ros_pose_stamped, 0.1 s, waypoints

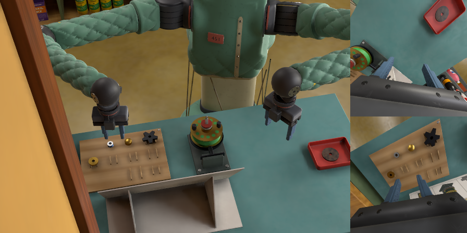R 734 -322 144, 0 0 -100, -14 99 0, 43. L 689 211 203, 0 0 -100, 61 79 0, 75. Camera 1808 104 1514, -65 -13 -75, -16 99 -4
right_pose: {position: {x: 0.7336, y: -0.3221, z: 0.1443}, orientation: {x: 0.073, y: -0.997, z: -0.002, w: 0.001}}
right_gripper: {position: 0.0425}
left_pose: {position: {x: 0.6886, y: 0.2111, z: 0.2033}, orientation: {x: 0.325, y: 0.946, z: -0.001, w: 0.001}}
left_gripper: {position: 0.0754}

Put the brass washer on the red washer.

right_pose: {position: {x: 0.7438, y: -0.3450, z: 0.1319}, orientation: {x: 0.091, y: -0.996, z: -0.002, w: 0.001}}
left_pose: {position: {x: 0.6890, y: 0.2118, z: 0.2028}, orientation: {x: 0.325, y: 0.946, z: -0.001, w: 0.001}}
